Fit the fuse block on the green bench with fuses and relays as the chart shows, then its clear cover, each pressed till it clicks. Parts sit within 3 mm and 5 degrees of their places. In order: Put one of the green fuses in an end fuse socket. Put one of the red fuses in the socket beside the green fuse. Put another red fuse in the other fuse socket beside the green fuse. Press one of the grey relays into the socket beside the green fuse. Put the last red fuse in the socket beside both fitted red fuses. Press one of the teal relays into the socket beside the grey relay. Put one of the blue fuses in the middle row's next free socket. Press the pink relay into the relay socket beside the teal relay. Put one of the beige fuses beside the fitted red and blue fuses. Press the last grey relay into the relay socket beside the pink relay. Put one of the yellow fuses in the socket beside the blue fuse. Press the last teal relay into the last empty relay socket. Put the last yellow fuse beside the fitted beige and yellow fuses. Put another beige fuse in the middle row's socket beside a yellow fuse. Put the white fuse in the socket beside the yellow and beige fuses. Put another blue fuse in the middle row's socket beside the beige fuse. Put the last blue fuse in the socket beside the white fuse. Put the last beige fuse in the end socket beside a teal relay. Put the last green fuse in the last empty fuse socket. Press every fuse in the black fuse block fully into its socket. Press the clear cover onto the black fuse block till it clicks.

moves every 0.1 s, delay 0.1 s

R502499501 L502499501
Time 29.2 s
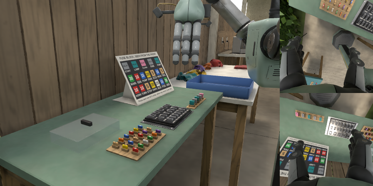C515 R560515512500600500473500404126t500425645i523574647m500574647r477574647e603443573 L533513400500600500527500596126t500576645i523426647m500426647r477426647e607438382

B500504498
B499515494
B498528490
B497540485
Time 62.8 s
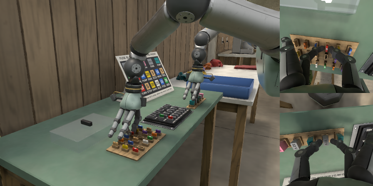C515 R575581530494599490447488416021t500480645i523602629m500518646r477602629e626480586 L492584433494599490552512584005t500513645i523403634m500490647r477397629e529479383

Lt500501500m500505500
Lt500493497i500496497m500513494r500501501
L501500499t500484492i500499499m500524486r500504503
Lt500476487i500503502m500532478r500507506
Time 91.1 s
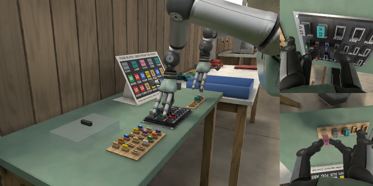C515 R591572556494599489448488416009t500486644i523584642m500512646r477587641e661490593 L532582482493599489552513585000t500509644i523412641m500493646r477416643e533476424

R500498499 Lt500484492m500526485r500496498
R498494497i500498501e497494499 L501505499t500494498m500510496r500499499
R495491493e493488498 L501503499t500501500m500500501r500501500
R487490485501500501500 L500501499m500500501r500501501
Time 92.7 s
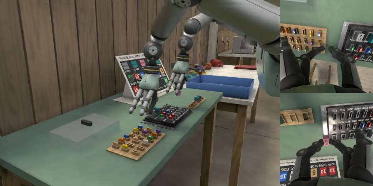C515 R546566512487599494449489415009t500486644i523582644m500512646r477587641e603468567 L506571448493599490552512584009t500515645i523400632m500488646r477398630e532469391

R465504468501500503500e466502466 L472501461r500499499
R466507468e468504465 L472502461500500500500i500497498
R468509469500500502500 L472504460
R475511475500500502500 L471506460i500496497
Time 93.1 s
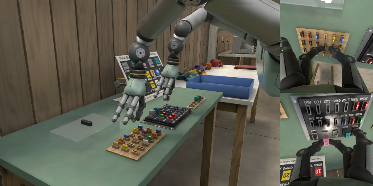C515 R530570498485599495449488415009t500486644i523582644m500512646r477587641e588470551 L493572430494599490552512585010t500515645i523399631m500487646r477399630e533471379

R484511484 L472507462i500498498
R492511493 L475510465e497516487
R498510498500500501500 L479514470e495519490
L487517481i500498498
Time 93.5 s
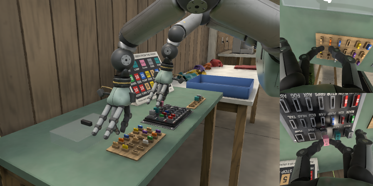C515 R525575493484599496449488415009t500486644i523582644m500512646r477587641e583474546 L481577414494599490552512584010t500515645i523400631m500487646r477399631e533476373

L495518493
R502500501500500501500 L500514499
L501508501e496510503
L502503501e497508502
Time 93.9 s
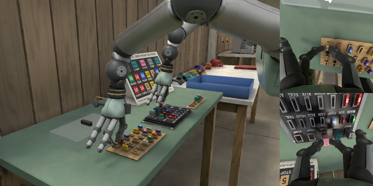C515 R525575493483599496449488415009t500486644i523582644m500512646r477587641e583474546 L479584412494599490552512584010t500515645i523400631m500487646r477399631e532480372

hold
hold
hold
hold
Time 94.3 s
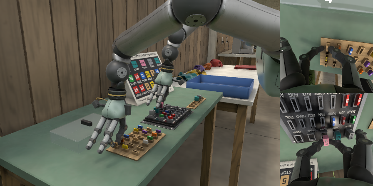C515 R525575493483598496449488415009t500486644i523582644m500512646r477587641e583474547 L479584412494599490552512584010t500515645i523400631m500487646r477399631e531481372

L501499501
R502499502 L502499502
hold
R502499502
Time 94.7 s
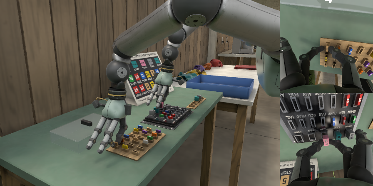C515 R525575493483599496449488415009t500486644i523582644m500512646r477587641e583474547 L479584413494599490552512585010t500515645i523400631m500487646r477399631e531481372

hold
hold
R502504500 Lt500498500i500498498
R503507499 L502498501t500495500m500504501
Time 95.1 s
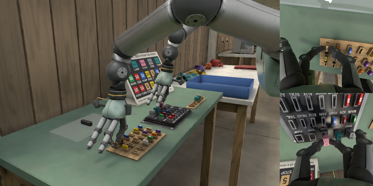C515 R525576493483598496449488415009t500486644i523582644m500512646r477587641e583474547 L479584413494599490552512584010t500514645i523400631m500487646r477399631e531481372

R504506499 L502495501t500494500
R504502499500500499500 L501491501t500494500m500504500
R502501500498500496500 L501488500t500494500m500506500
R499502502496500494500 L502486500t500496498m500508497r500499499
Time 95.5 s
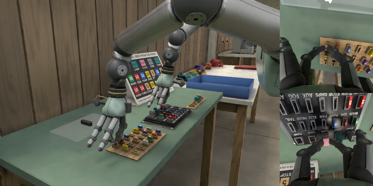C515 R526577493486599495449488415009t500486644i523582644m500512646r477587641e583476547 L479581413494599490552512584002t500509646i523400632m500489647r477399631e532480372

R498503503496500494500 L502487500t500488493i500500499m500521489r500501501
R498504503496500494500 L502489501t500480488i500503502m500532479r500504504
R499506502 L501494500t500477486i500506505m500534477r500507506
R501508501 Li500505504m500534478r500508506
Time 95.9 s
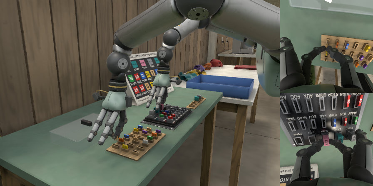C515 R525578494493599490448488416009t500486643i523582644m500512646r477587641e582478547 L480577413493599490552512584000t500508644i523406636m500492646r477402634e533478371

R502509500 L501499500i500504503
R502510500 L501499501i500503502r500506504
R502511500 Li500503502r500506504
R501510500 Lr500507504
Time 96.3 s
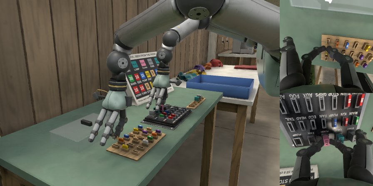C515 R525579494493599490448488416009t500487643i523582644m500513645r477587641e582479547 L480577413494599490552512584000t500508644i523410639m500492646r477410639e533478371

R502509500 Li500502501
R502509500500500499500
Li500502501r500504502
Li500503502r500505502
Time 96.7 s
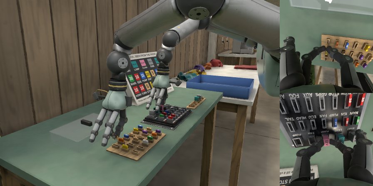C515 R525579494493599490448488416009t500487643i523582644m500513645r477587641e581479547 L480577413494599490552512584000t500508644i523412641m500492646r477416642e533478371

hold
Li500503502r500504502
Li500501500r500503501
L500499500
hold
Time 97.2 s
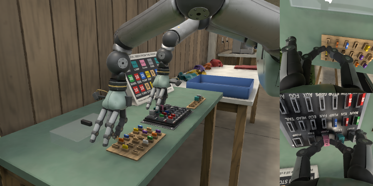C515 R525579494493599490448488416009t500487643i523582644m500513645r477587641e581479547 L480577413494599490552512584000t500508644i523416643m500492646r477422645e533478371

Li500503501
hold
Li500505502
R502507500t500511496i500499500m500482493r500501500 L501497502i500505502
R502504500t500499500i500501500m500499500e498501497 L503493504
R502501500i500501500m500500501e499498497 L510490510
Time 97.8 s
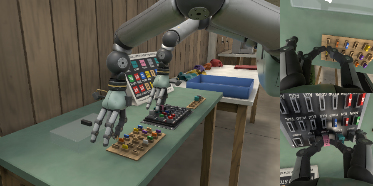C515 R525579494493599490448488416009t500486643i523581644m500513645r477587641e582478547 L480576413494599490552512585000t500508644i523421644m500492646r477423645e533478372

R502499500t500499500m500500499 L518490518500500501500
R503493500i500499500m500500499r500499501 L525492525501500502500
R504483502t500499500m500500499r500498502 L532492531501500502500
R510478508r500499501 L536493534501500502500
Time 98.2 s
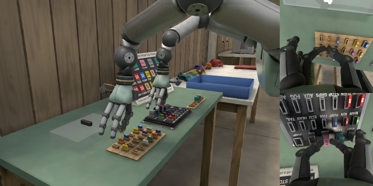C515 R525578494494599490448488416014t500484643i523582644m500516646r477588641e583476547 L488573422492599491552512585000t500508644i523422645m500492646r477423645e534475372

R521481518t500499500i500505497m500501500r500504498 L537494535501500502500
R530486526t500498501i500513492m500502501r500509494 L537496536502500502500
R533491530t500497501i500513491m500503501r500507495e527492530 L536497537502500502500e497494521
R535494531t500497501i500513491r500510492e529493531 L536498537501500502500e497493526
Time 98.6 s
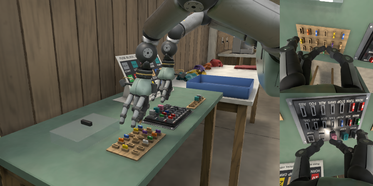C515 R535570502493599490448488416015t500483644i523589640m500516646r477591639e593471559 L504571437488599493551512585000t500508644i523422645m500492646r477423645e533472379

R536496532t500497501i500510492e531497531 L535498536501500502500e496495528
R537498532i500508494e533500531 L535500534502500501500e496497529
R536499531e534501529 L535501534502500501500e500491533
R536500531e536503527 L535502534501500502500e503487539
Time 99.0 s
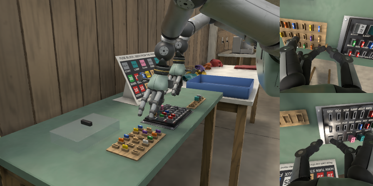C515 R551569516493599490448488416020t500481645i523601630m500518646r477595636e608471573 L519571453485599495551512585000t500508644i523422645m500492646r477423645e532469392

R536501532r500505496e537505526 L535503534501501502500e503492540
R535502532r500503497e538507524 L533505534502501502500e502499538
R534503531r500504497e540509522 L532508532502500502500
R534504530r500505495e540512519 L527509526
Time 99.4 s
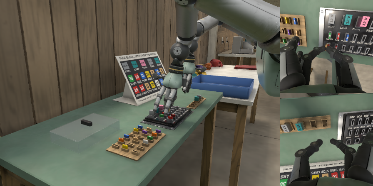C515 R566570531493599489448487416020t500480645i523602630m500518646r477598634e627474584 L534573468482598497551513585000t500508644i523422645m500492646r477423645e534467410

R534506529e541515518 L519510518501500501500
R533509527r500503497e541516516 L511510510
R531511525 L506510504501500500500
R524514519 L502508500
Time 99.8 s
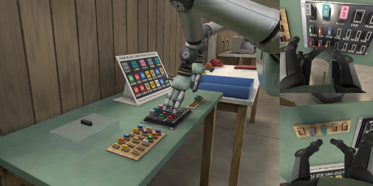C515 R581573544493599489448487416020t500480645i523602630m500518646r477602629e646481591 L541577476480598497551513585000t500508644i523422645m500492646r477423645e534470418

R512518510
R505518503e499514503 L500501498
R501512499e497512503
R501507499
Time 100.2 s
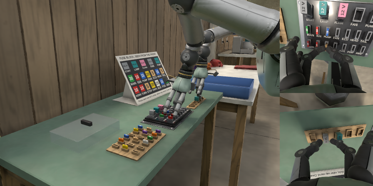C515 R586581548494599490448488416020t500480645i523602630m500518646r477602629e649488593 L541579476480598498551512585000t500507644i523422645m500492646r477423645e534470418

hold
hold
hold
hold
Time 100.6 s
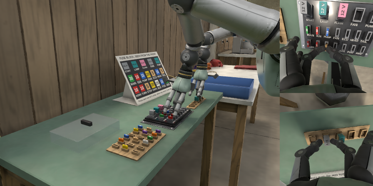C515 R586582548494599490448488416020t500480645i523602630m500518646r477602629e649488593 L541579476480598498551512585000t500507644i523422645m500492646r477423645e534470418

R500499498
R499499497
R499498497
hold
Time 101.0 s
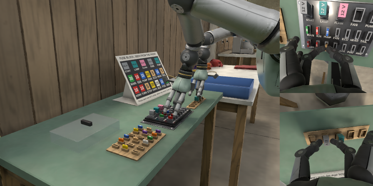C515 R586582548494599490448488416020t500480645i523602630m500518646r477602629e648488593 L541579476481598498551512585000t500507644i523422645m500492646r477423645e534470418

hold
Lt500479489
hold
L501500498501499502500
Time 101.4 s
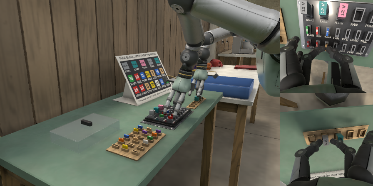C515 R586582547494599490448488416020t500480645i523602630m500518646r477602629e648488593 L541579476481598498551512585000t500507644i523422645m500492646r477423645e534470418

L501500498503498504500
L501500498504498505500
L501499498504498505500
L501499498503498505500
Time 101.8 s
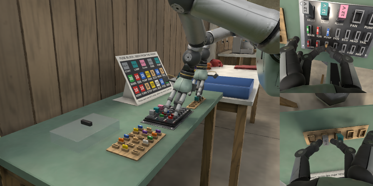C515 R586582547494599490448488416020t500480645i523602630m500518646r477602629e648488593 L542578476475597501548511587000t500508644i523422645m500492646r477423645e534470418

L501499498502498503500
L501499498501499502500
hold
hold
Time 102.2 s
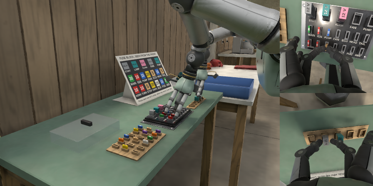C515 R586582548494599490448488416020t500480645i523602630m500518646r477602629e649488593 L542578476471596503545511588000t500508644i523422645m500492646r477423645e534469419

hold
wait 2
L500500497
hold
L501499498
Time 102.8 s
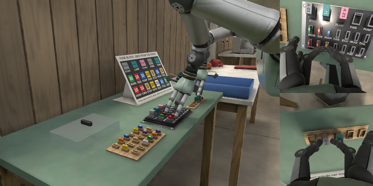C515 R586582548494599490448488416020t500480645i523602630m500518646r477602629e649488593 L541578475471596503545511588000t500508644i523422645m500492646r477423645e534469419

hold
hold
L500499499499500498500
L500499500498499496500
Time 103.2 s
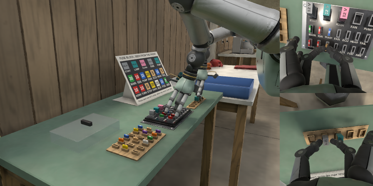C515 R586582548494599490448488416020t500480645i523602630m500518646r477602629e649488593 L542578475472596502545511588000t500508644i523422645m500492646r477423645e534469419

L500500500497499495500
L499500500497500495500
L499499499498500496500
L500499499498500497500
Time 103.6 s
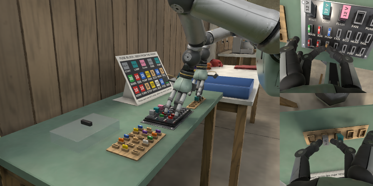C515 R586582548494599490448488416020t500480645i523602630m500518646r477602629e649488593 L541578476479598498545512588000t500508644i523422645m500492646r477423645e534470418

hold
hold
hold
Rt500503500m500497500 L501501498
Rt500504500m500496500 L501503498
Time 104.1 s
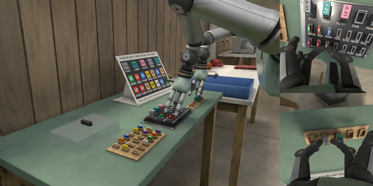C515 R586582547494599490448488416020t500480645i523602630m500518646r477602629e649488593 L541578476480598497546512588000t500508644i523422645m500492646r477423645e534470418

Rt500504500 L501503499
R501498499t500504500m500496500 L501502499
R501495499t500499500m500496500 L503501498
R500491499t500504499m500493498r500500501 L504501497500500499500
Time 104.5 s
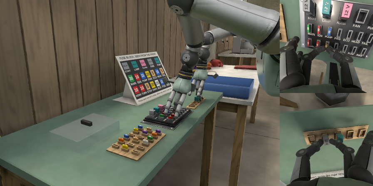C515 R586581548494599490448488416014t500484645i523602630m500515647r477602629e649488593 L541579476480598497546512588000t500508644i523422645m500492646r477423645e534471419

R500488499t500513495i500497502m500480491r500497503 L502501498498500495500
R501485498t500522489i500494505m500470483r500494505 L499501499495500491500
R501483498t500524488i500493505m500469481r500494505 L498502500495500491500
R501483499t500524488i500494505m500468481r500494505 L498503500496500493500
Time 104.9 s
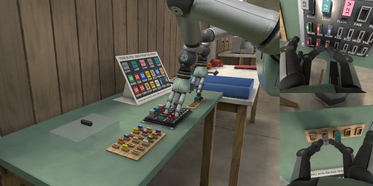C515 R586576547494599490448488416010t500485644i523598633m500512646r477599632e650486593 L541580475488599493547512588000t500508644i523422645m500492646r477423645e533472419

R501489499i500494505r500494505 L499506499497500495500
Ri500493504r500493505 L499508499
Ri500493504r500493505 L500507498
R500499499i500495503r500494504 L500506498
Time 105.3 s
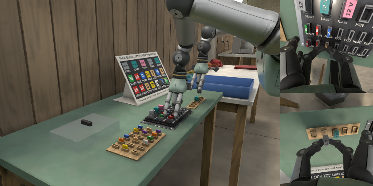C515 R586572547494599490448488416009t500485644i523590639m500512646r477592638e651485592 L541581476493599489547513587000t500507644i523422645m500492646r477423645e533474420

Ri500493504r500494504
hold
Ri500493504 Lt500484492m500527485
R498494497 L501502498t500494498m500510496
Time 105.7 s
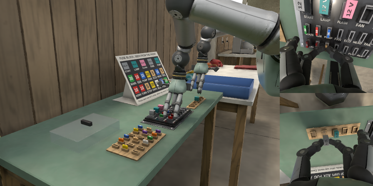C515 R586572547494599490448488416009t500485644i523583643m500512646r477586642e651485592 L541581476493599489547513587000t500507644i523422645m500492646r477423645e533474420

R494490493i500496502 L501500498t500501500m500500501
R485488486501500501500 L501499498m500499500
R475488478501500502500e468480490 L501496497t500501500
R467490471501500502500 L499487497t500501499m500500499
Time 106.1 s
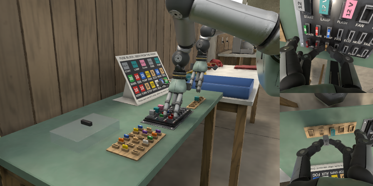C515 R581569544493599490448488416009t500486644i523579645m500512646r477585642e642480590 L541581476493599489547513587002t500509645i523422645m500489647r477423645e533474420

R464493467501500502500 L496479494t500503499i500498499m500498499r500498499
R463496465501500502500 L487480482t500504500i500494497r500494497
R462498465501500503500e452488476 L478485469500501500500i500487493r500485492
R461499464501500503500e454490473 L473489462t500503501i500486492r500483491
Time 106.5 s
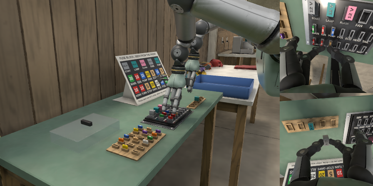C515 R564566530490599492448488415009t500486644i523579645m500512646r477585642e621473581 L537573471493599489548513587006t500512644i523419643m500488646r477420643e533469410

R461500464501500503500e455494471 L472492459500501500500i500487492r500487492e500494461
R462503465501500503500 L472496459i500489493r500489492e501496463
R462505467501500503500 L472499460500501500500i500491494
R463507469501500503500 L471500460t500501500i500493494r500492493
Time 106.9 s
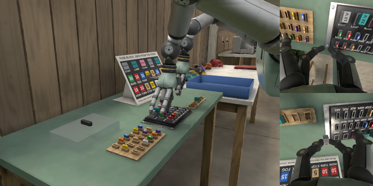C515 R546567514487599494448488415009t500486644i523579645m500512646r477585642e601471567 L524571453493599490549512586009t500514645i523403634m500487646r477404635e533467392

R467510472501500503500 L471500461499501500500
R475511478501500502500 L470500461r500496496
R483511485 L470501461500501500500i500496496r500496496
R491511492 L471503461i500496496
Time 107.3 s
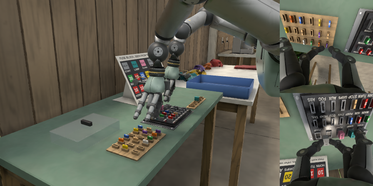C515 R533572503485599496448488415009t500486644i523579645m500512646r477585642e590475557 L510571436494599489550512586009t500515645i523402633m500487646r477401632e534470377

R497510498 L472504461i500496496r500496496e505505478
R501506501500500501500 L471505462499501501500
L471507463
R502499501500500501500 L474511464500501500500
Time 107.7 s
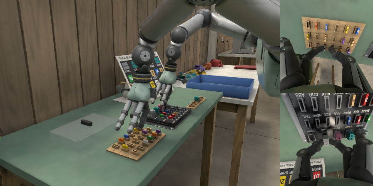C515 R531576502484599496449488415009t500486644i523579645m500512646r477585642e588477556 L496574419494599490552512585009t500515645i523402633m500487646r477401632e536473367

R501499500 L479515469i500496496e498519486
L488518481e496519492
L496518493i500494494r500496496e495514500
L500513499499500501500
